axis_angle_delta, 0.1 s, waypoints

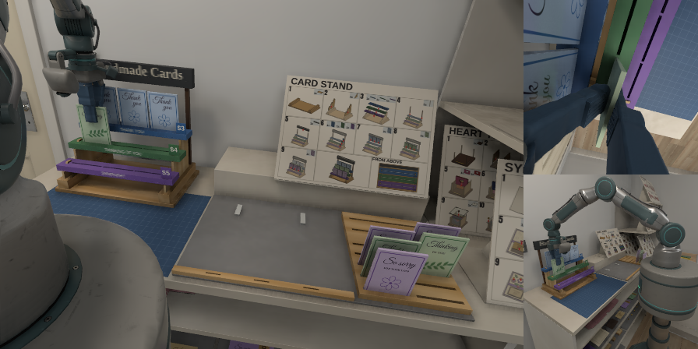R 710 55 203, 0 0 -100, -93 37 0, 3. Base. Camera -216 -193 478, 86 -25 -45, -24 -97 8

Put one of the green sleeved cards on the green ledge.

position: 0.0 0.0 0.0; rotation: -0.97 -0.22 -0.12 0.4; gripper: 1.7
base: 0.0 -0.1 0.0
